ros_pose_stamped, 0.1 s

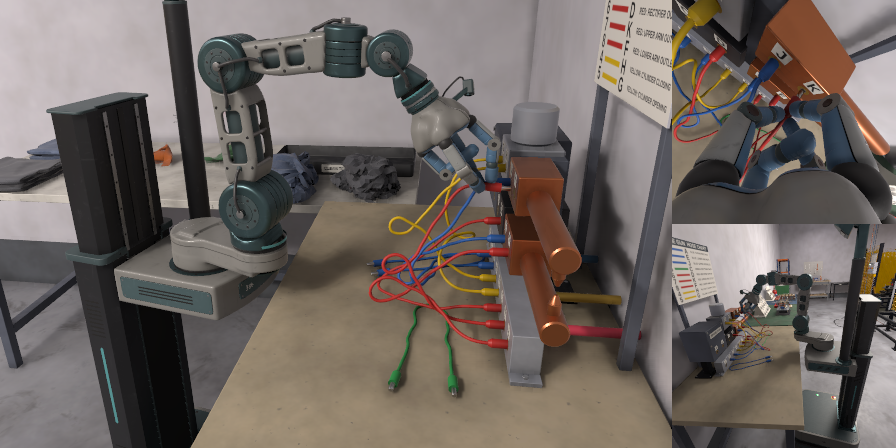R 632 0 287, 57 9 -81, 17 -99 0, 3, tips 0 -12 158, 23 0 157, 0 10 157, 23 0 98. Base. Camera 758 -962 601, -35 86 -38, 93 36 -2
pose: {position: {x: 0.6320, y: -0.0004, z: 0.2874}, orientation: {x: -0.949, y: -0.080, z: -0.304, w: 0.024}}
gripper: {position: 0.0027}
thumb: {thumb_x: 0.0000, thumb_y: -0.0118, thumb_z: 0.1583}
index: {index_x: 0.0230, index_y: 0.0000, index_z: 0.1567}
middle: {middle_x: 0.0000, middle_y: 0.0098, middle_z: 0.1567}
ring: {ring_x: 0.0234, ring_y: 0.0000, ring_z: 0.0982}
base: {forward: 0.0000, left: 0.0000, turn_left: 0.000}

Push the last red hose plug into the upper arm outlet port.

pose: {position: {x: 0.6330, y: -0.0013, z: 0.2863}, orientation: {x: -0.949, y: -0.079, z: -0.303, w: 0.024}}
gripper: {position: 0.0000}
thumb: {thumb_x: 0.0000, thumb_y: 0.0016, thumb_z: 0.1512}
index: {index_x: 0.0210, index_y: 0.0000, index_z: 0.1558}
middle: {middle_x: 0.0000, middle_y: -0.0039, middle_z: 0.1487}
ring: {ring_x: 0.0235, ring_y: 0.0000, ring_z: 0.0990}
base: {forward: -0.0001, left: 0.0000, turn_left: 0.000}
